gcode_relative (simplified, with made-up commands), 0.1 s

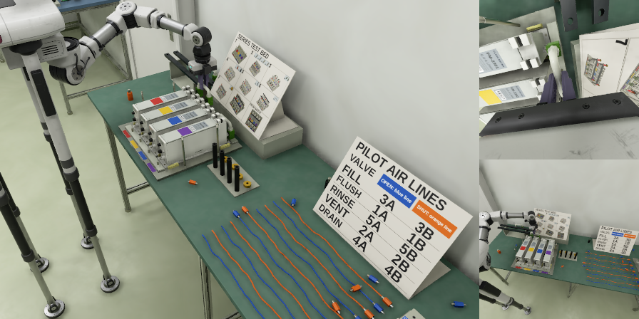R 736 -183 163, 0 1 -100, 100 -1 0, 12. Base. Camera -17 -1616 1082, 42 64 -64, 84 -55 1

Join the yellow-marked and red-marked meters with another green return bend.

G91 G1 X0.4 Y-0.4 Z-12.0 A0.0 B0.0 C0.0 S0.0
